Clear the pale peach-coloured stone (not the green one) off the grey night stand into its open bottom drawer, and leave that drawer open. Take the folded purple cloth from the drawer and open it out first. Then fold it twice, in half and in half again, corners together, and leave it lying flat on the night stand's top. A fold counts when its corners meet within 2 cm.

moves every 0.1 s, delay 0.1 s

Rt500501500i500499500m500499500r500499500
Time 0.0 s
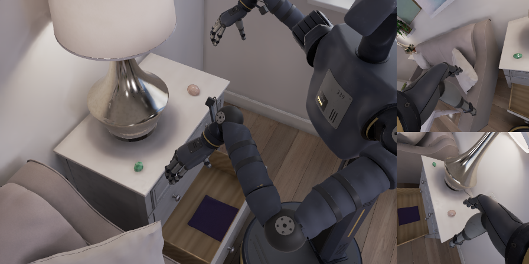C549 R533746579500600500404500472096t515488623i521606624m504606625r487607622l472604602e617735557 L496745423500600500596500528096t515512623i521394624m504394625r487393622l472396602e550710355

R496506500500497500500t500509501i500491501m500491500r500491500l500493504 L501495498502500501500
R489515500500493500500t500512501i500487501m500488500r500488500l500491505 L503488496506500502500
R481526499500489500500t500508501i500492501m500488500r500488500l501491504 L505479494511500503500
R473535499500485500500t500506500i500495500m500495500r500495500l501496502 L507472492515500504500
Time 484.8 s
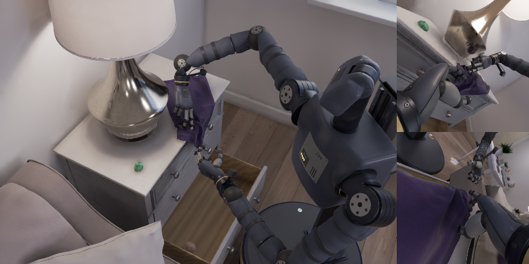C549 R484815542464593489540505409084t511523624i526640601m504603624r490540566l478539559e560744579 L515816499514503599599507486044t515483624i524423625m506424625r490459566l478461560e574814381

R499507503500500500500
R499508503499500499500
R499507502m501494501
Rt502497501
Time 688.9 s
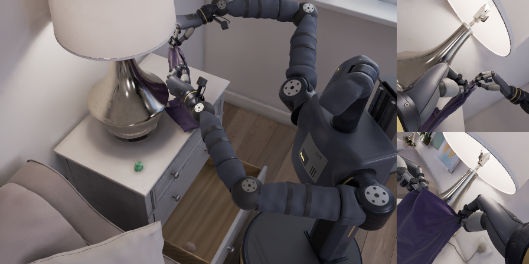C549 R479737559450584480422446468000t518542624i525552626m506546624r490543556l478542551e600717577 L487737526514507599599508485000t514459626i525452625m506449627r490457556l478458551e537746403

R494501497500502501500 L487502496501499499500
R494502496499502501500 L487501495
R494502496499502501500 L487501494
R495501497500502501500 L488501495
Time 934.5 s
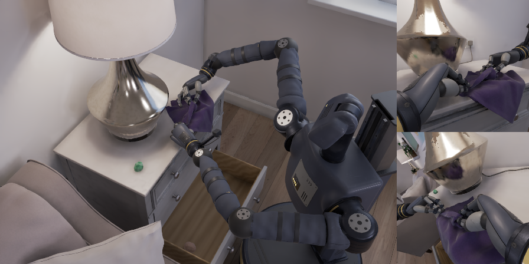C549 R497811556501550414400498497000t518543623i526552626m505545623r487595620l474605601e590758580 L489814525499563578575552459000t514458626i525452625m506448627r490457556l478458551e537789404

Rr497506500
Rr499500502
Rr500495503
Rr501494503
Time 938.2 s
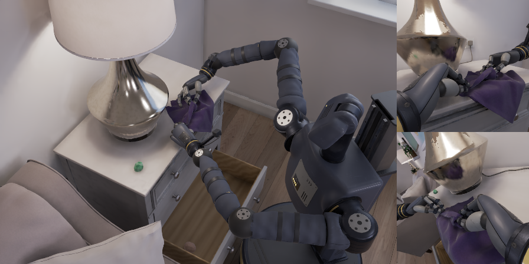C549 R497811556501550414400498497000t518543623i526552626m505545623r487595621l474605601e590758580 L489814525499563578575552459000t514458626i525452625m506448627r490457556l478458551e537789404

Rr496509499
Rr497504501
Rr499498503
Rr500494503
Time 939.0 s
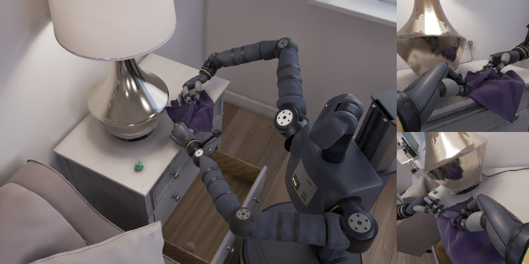C549 R497811556501551414400498498000t518543623i526552626m505545623r489593623l475605602e590758580 L489814525499563578575552459000t514458626i525452625m506448627r490457556l478458551e537789404

Rr497502498
Rr496505497
Rr495508497
Rr495511498
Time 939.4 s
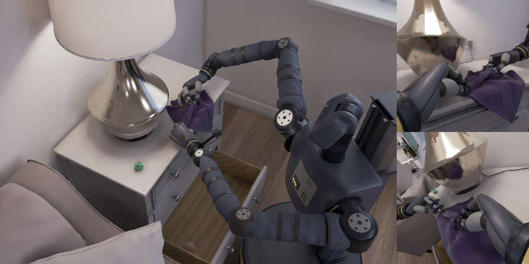C549 R497811556501550414400499497000t518543623i526552626m505545623r488593621l475605601e590758580 L489814525499563578575552459000t514458626i525452625m506448627r490457556l478458551e537789404

Rr495510499
Rr497505500
Rr498500502
Rr499495503
Rr500494503
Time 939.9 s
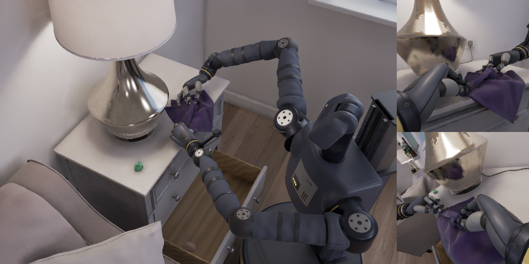C549 R497811556501550414400498497000t518543623i526552626m505545623r486600620l474605601e590758580 L489814525498563578575552459000t514458626i525452625m506448627r490457556l478458551e537789404

Rr500492503
Rr500490502
Rr499491500
Rr498498499
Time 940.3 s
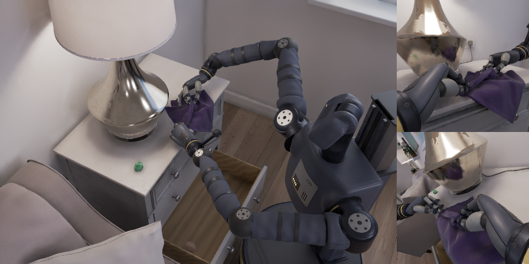C549 R497811556501551414400498498000t518543623i526552626m505545623r488595624l474605602e590758580 L489814525499563578575552459000t514458626i525452625m506448627r490457556l478458551e537789404

Rr497505497
Rr496506497
Rr496507497
Rr496509498
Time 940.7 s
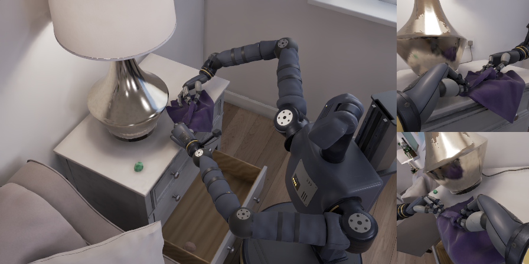C549 R497811556501550414400498497000t518543623i526552626m505545623r488594621l475605601e590758580 L489814525499563578575552459000t514458626i525452625m506448627r490457556l478458551e537789404

Rr496508499
Rr498503501
Rr499496503
Rr500494503
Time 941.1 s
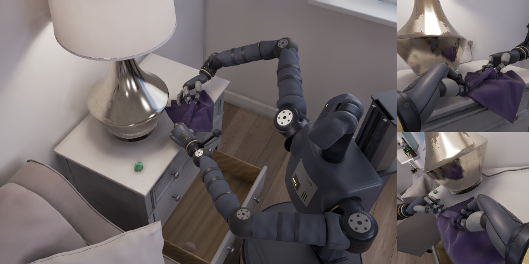C549 R497811556501550414400498497000t518543623i526552626m505545623r486601620l474606601e590758580 L489814525499563578575552459000t514458626i525452625m506448627r490457556l478458551e537789404

Rr500494503
Rr500491503
Rr499492501
Rr498494500
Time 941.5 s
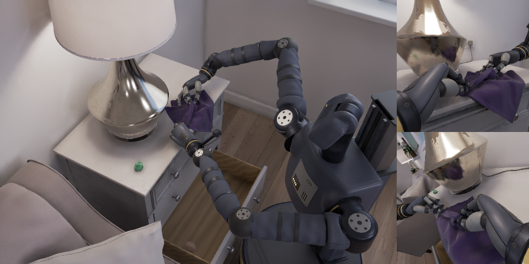C549 R497811556501551414400498498000t518543623i526552626m505545623r488596623l475605602e590758580 L489814525499563578575552459000t514458626i525452625m506448627r490457556l478458551e537789404

Rr496501498
Rr495505497
Rr495505497
Rr495508497
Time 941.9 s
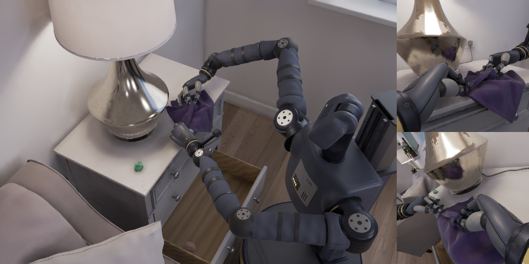C549 R497811556501550414400498497000t518543623i526552626m505545623r487594621l474605601e590758580 L489814525499563578575552459000t514458626i525452625m506448627r490457556l478458551e537789404

Rr496510498
Rr497507500
Rr499500502
Rr501495503
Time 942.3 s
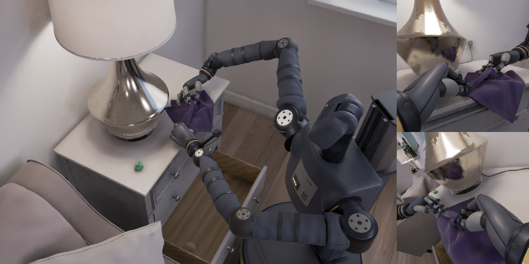C549 R497811556501550414400498497000t518543623i526552626m505545623r486601620l474606601e590758580 L489814525499563578575552459000t514458626i525452625m506448627r490457556l478458551e537789404

Rr501495503
Rr501493503
Rr500492502
Rr499493501
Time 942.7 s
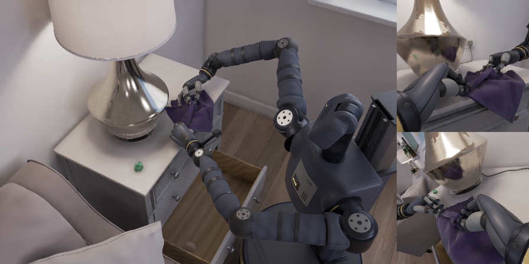C549 R497811556501551414400498498000t518543623i526552626m505545623r489596623l475605601e590758580 L489814525499563578575552459000t514458626i525452625m506448627r490457556l478458551e537789404

Rr497497499
Rr496504497
Rr495505497
Rr494506497
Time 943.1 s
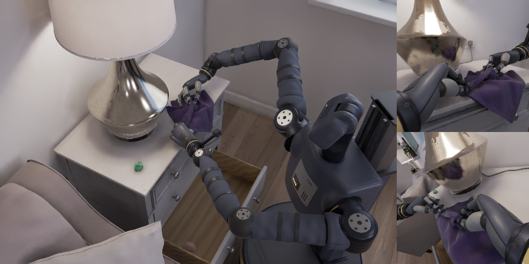C549 R497811556501550414400498497000t518543623i526552626m505545623r488593621l475605601e590758580 L489814525499563578575552459000t514458626i525452625m506448627r490457556l478458551e537789404

Rr494509498
Rr495509499
Rr497504501
Rr499499502
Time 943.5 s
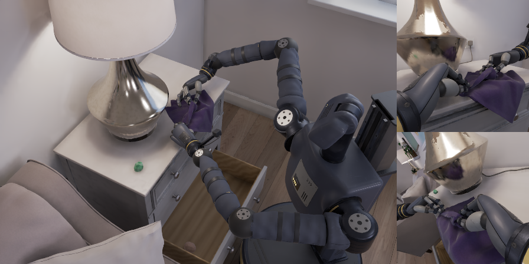C549 R497811556501550414400498497000t518543623i526552626m505545623r486600620l474606601e590758580 L489814525498563578575552459000t514458626i525452625m506448627r490457556l478458551e537789404

Rr501495503
Rr501494503
Rr501492503
Rr500492501
Rr499495499
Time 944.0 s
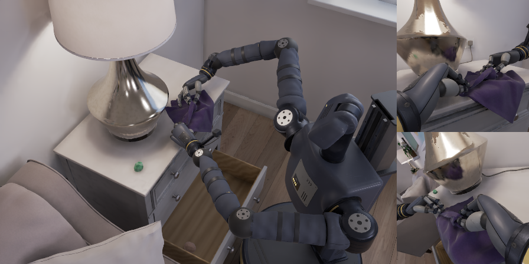C549 R497811556501551414400498498000t518543623i526552626m505545623r489595623l475605602e590758580 L489814525499563578575552459000t514458626i525452625m506448627r490457556l478458551e537789404

Rr497502498
Rr496505497l498500500
Rr495507497
Rr495509497
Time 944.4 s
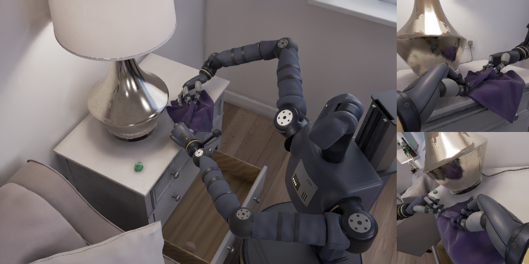C549 R497811556501550414400499497000t518543623i526552626m505545623r488593621l475605601e590758580 L489814525499563578575552459000t514458626i525452625m506448627r490457556l478458551e537789404

Rr495509499l499500500
Rr497505501
Rr499498503
Rr500494503
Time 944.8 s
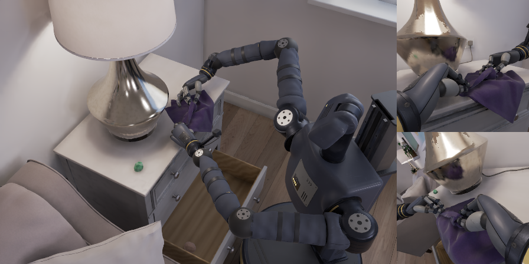C549 R497811556501551414400498497000t518543623i526552626m505545623r486601620l474604602e590758580 L489814525498563578575552459000t514458626i525452625m506448627r490457556l478458551e537789404

Rr501493503
Rr501490502
Rr500491501
Rr498495499
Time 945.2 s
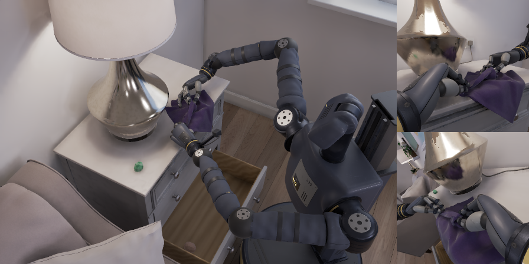C549 R497811556501551414400498498000t518543623i526552626m505545623r489595623l475604602e590758580 L489814525499563578575552459000t514458626i525452625m506448627r490457556l478458551e537789404

Rr497501498
Rr496505497
Rr495508497
Rr495512498
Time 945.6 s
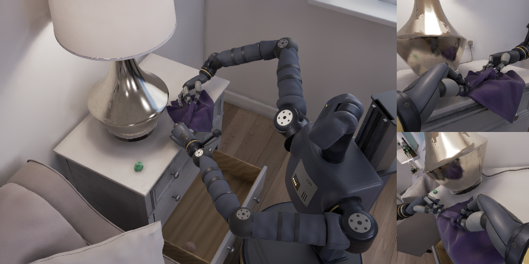C549 R497811556501550414400498497000t518543623i526552626m505545623r488592621l475604602e590758580 L489814525499563578575552459000t514458626i525452625m506448627r490457556l478458551e537789404

hold
Rr497505500
Rr499500502
Rr500494503
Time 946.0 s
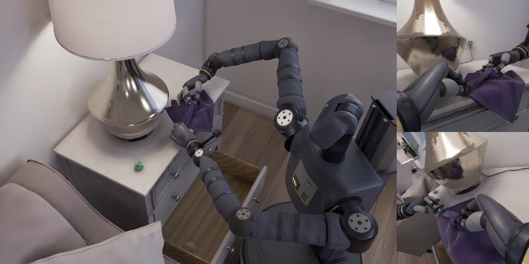C549 R497811556501550414400498497000t518543623i526552626m505545623r486601620l474604602e590758580 L489814525498563578575552459000t514458626i525452625m506448627r490457556l478458551e537789404

Rr500494503
Rr500491503
Rr500490502
Rr499492500
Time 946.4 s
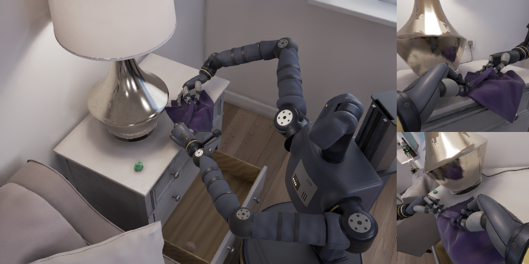C549 R497811556501551414400498498000t518543623i526552626m505545623r488597623l475604602e590758580 L489814525499563578575552459000t514458626i525452625m506448627r490457556l478458551e537789404

Rr498499499
Rr496505497
Rr495506497
Rr495507497
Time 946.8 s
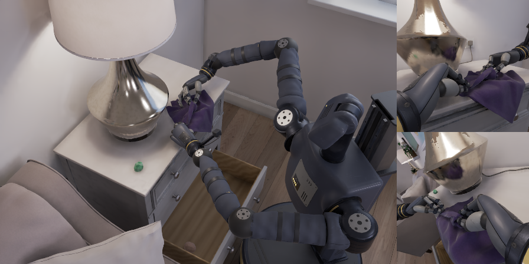C549 R497811556501550414400498497000t518543623i526552626m505545623r488593622l475604602e590758580 L489814525499563578575552459000t514458626i525452625m506448627r490457556l478458551e537789404

Rr495510498
Rr496509499
Rr498504501
Rr499498502
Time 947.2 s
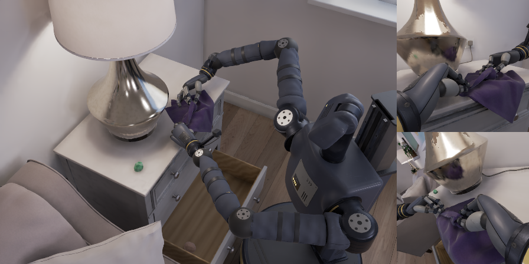C549 R497811556501550414400498497000t518543623i526552626m505545623r486601620l474604602e590758580 L489814525498563578575552459000t514458626i525452625m506448627r490457556l478458551e537789404

Rr501495503
Rr501494503
Rr501492503
Rr500495501
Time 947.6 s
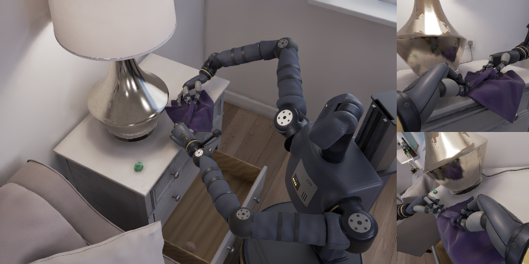C549 R497811556501551414400498498000t518543623i526552626m505545623r488597623l475604602e590758580 L489814525499563578575552459000t514458626i525452625m506448627r490457556l478458551e537789404

Rr499499499
Rr498502498
hold
hold
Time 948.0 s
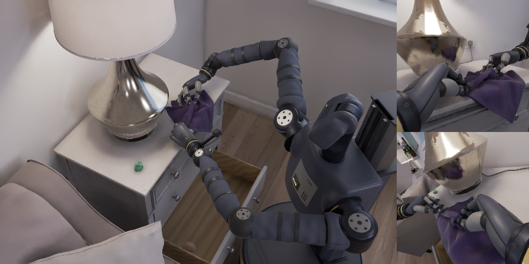C549 R497811556501551414400499498000t518543623i526552626m505545623r489595622l475604602e590758580 L489814525499563578575552459000t514458626i525452625m506448627r490457556l478458551e537789404

hold
Rr499501500
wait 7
Rr499489500
Rr499487500
hold
Rr498487499
Rr498486499
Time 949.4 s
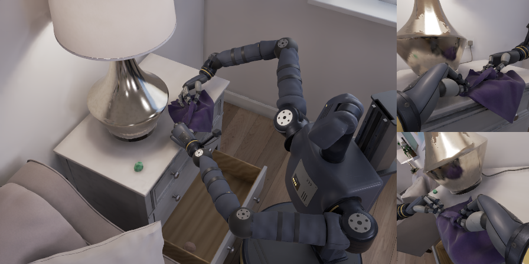C549 R497811556501551414400499498000t518543623i526552626m505545623r488585622l475604602e590758580 L489814525499563578575552459000t514458626i525452625m506448627r490457556l478458551e537789404

Rr498487498l497501500
Rr498493499l495502499
Rr497502501l493503499
Rr498510502l493503499
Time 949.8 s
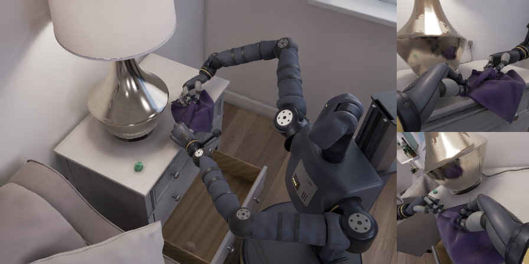C549 R497811556501551414400498498000t518543623i526552626m505545623r487573620l474604602e590758580 L489814525499563578575552459000t514458626i525452625m506448627r490457556l478458551e537789404

Rr499514501l492502499
Rr502514501
Rr503514500l496497502
Rr503507500l497495503
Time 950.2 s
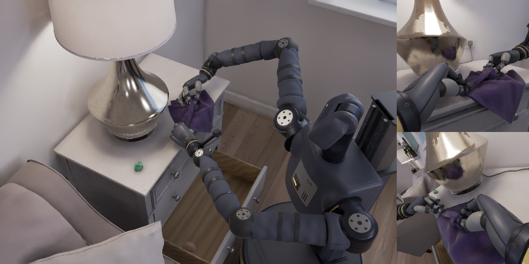C549 R497810556501551414400498497000t518543623i526552626m505545623r487585622l472607601e590758580 L489814525498563578575552459000t514458626i525452625m506448627r490457556l478458551e537789404

Rr500496500l498495503
Rr499491500l499495503
Rr499492500
Rl498495503
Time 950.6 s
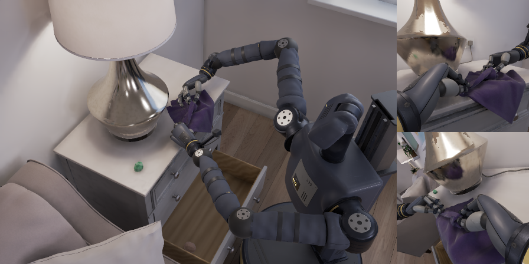C549 R497811556501551414400498498000t518543623i526552626m505545623r488587622l474605602e590758580 L489814525499563578575552459000t514458626i525452625m506448627r490457556l478458551e537789404

R500502499499500498500r499498500
Rl496498501
R501503500l494501500
R501503500l492504498
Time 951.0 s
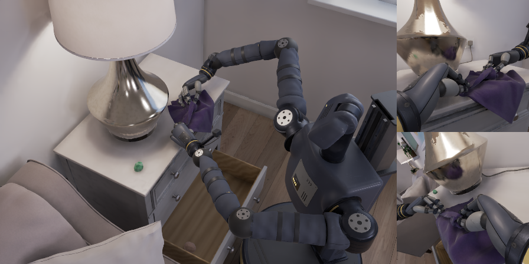C549 R497811556501551414400499498000t518543623i526552626m505545623r488583622l475602604e590758580 L489814525499563578575552459000t514458626i525452625m506448627r490457556l478458551e537789404

Rl491506497
Rl491506496
Rl492506496
Rl494502499
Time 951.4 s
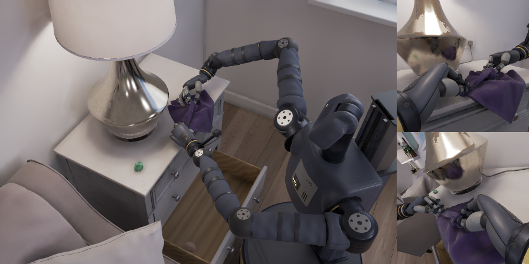C549 R497810556501551414400498497000t518543623i526552626m505545623r487583622l472608600e590758580 L489814525498563578575552459000t514458626i525452625m506448627r490457556l478458551e537789404

Rl497495504
Rl498495503
Rl498495504
Rl499495503
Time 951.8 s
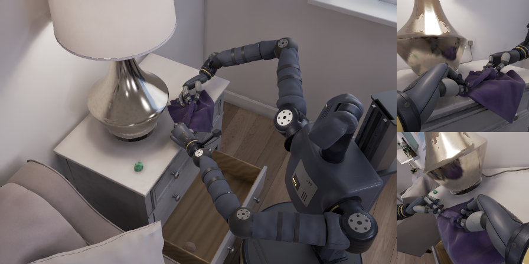C549 R497811556501551414400498498000t518543623i526552626m505545623r488583622l472607600e590758580 L489814525499563578575552459000t514458626i525452625m506448627r490457556l478458551e537789404

Rr500499500
Rl499494504
Rl497497502
Rl496500500
Rl494502499
Rl493504498
Rl492504498
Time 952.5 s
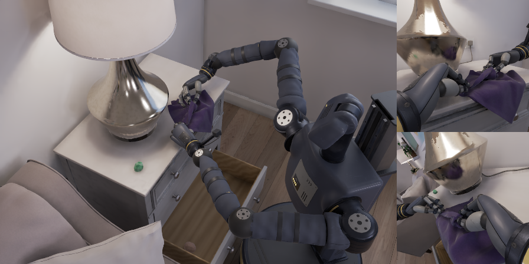C549 R497811556501551414400498498000t518543623i526552626m505545623r488582622l474603603e590758580 L489814525499563578575552459000t514458626i525452625m506448627r490457556l478458551e537789404

hold
Rl492503498
Rl493502499
Rl494500500
Rl496499501
Rl497497502
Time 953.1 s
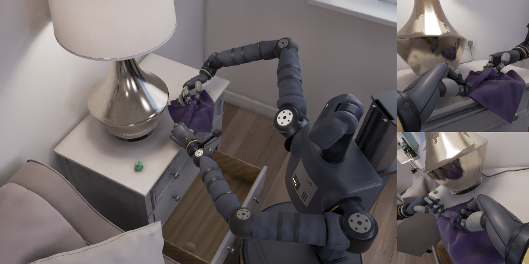C549 R497810556501551414400498497000t518543623i526552626m505545623r488582622l472607601e590758580 L489814525498563578575552459000t514458626i525452625m506448627r490457556l478458551e537789404

Rl498496503
Rl498494503
Rl498494504
hold
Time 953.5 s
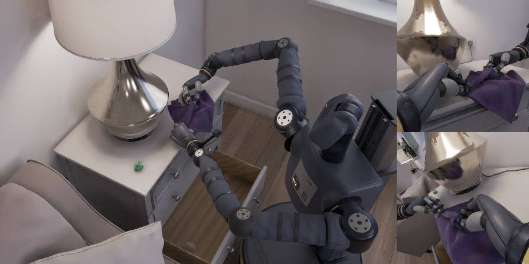C549 R497811556501551414400498498000t518543623i526552626m505545623r488582622l474603603e590758580 L489814525499563578575552459000t514458626i525452625m506448627r490457556l478458551e537789404

Rl496500500
Rl495503499
Rl494505497
Rl494504498
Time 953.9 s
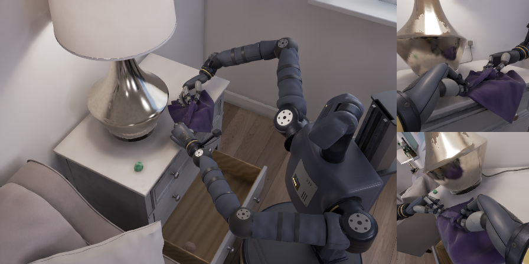C549 R497811556501551414400498498000t518543623i526552626m505545623r488582622l474603603e590758580 L489814525499563578575552459000t514458626i525452625m506448627r490457556l478458551e537789404

Rl495500500
Rl496495504
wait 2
Rl496495503
Rl496495503
Rl496495503
Rl496495503
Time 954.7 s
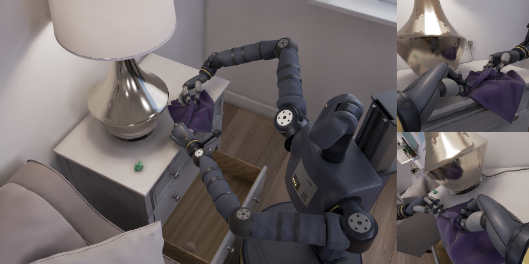C549 R497810556501551414400498498000t518543623i526552626m505545623r488582622l474603603e590758580 L489814525499563578575552459000t514458626i525452625m506448627r490457556l478458551e537789404

Rl497495503
Rl496496503
Rl496498502
Rl494501500
Rl493505497
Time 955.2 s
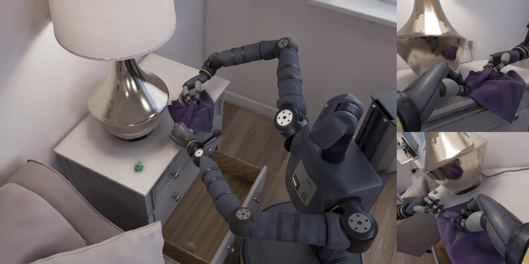C549 R497810556501551414400498498000t518543623i526552626m505545623r488582622l474601604e590758580 L489814525499563578575552459000t514458626i525452625m506448627r490457556l478458551e537789404

Rl493506496
Rl493507496
hold
Rl494506496
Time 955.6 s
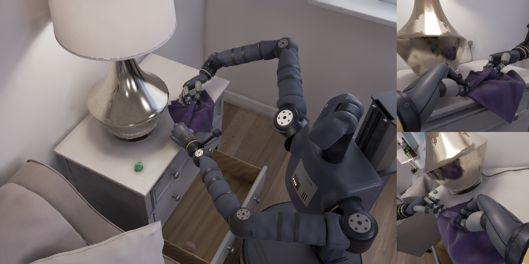C549 R497810556501551414400498498000t518543623i526552626m505545623r488582622l473605602e590758580 L489814525499563578575552459000t514458626i525452625m506448627r490457556l478458551e537789404

Rl496502499
Rl497499501
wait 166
Rr500490500
Rr499491501
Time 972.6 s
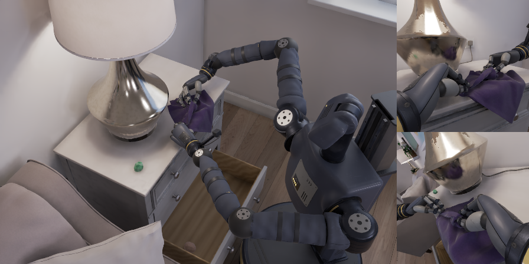C549 R497811556501551414400499498000t518543623i526552626m505545623r488582622l472609599e590758580 L489814525499563578575552459000t514458626i525452625m506448627r490457556l478458551e537789404

Rr499491501
Rr498491500
Rr498489499
Rr498491499
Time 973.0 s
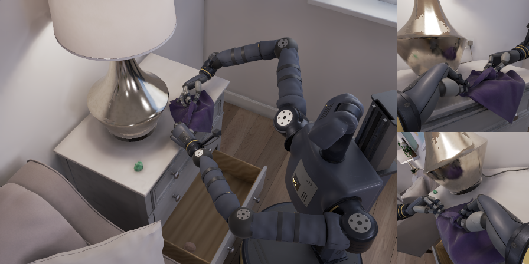C549 R497810556501550414400498498000t518543623i526552626m505545623r488574623l472608600e590758580 L489814525499563578575552459000t514458626i525452625m506448627r490457556l478458551e537789404

hold
hold
hold
hold
hold
hold
hold
Rl497500500
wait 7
Rl497500500
hold
hold
Rr499496499
Rr499494499
Rr499494499
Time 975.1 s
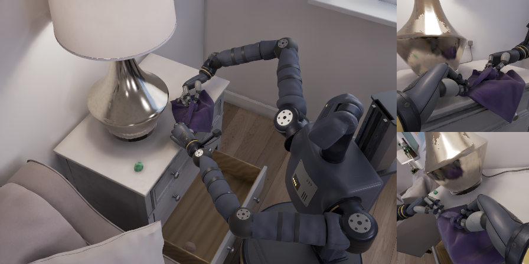C549 R497810556501550414400498498000t518543623i526552626m505545623r486566622l471607601e590758580 L489814525499563578575552459000t514458626i525452625m506448627r490457556l478458551e537789404

Rr499494499
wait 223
R501504500
R501502500
R501500500
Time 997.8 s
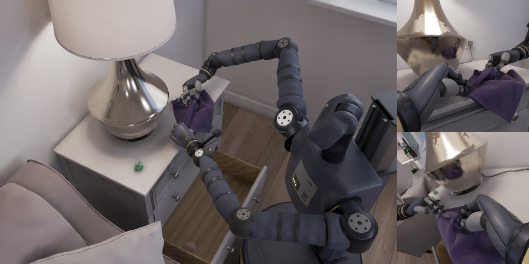C549 R497810556501550414400498498000t518543623i526552626m505545623r485562621l471606601e590758580 L489814525499563578575552459000t514458626i525452625m506448627r490457556l478458551e537789404

R501498500l497501500
R500495500l497500500
R500493500
R500493500
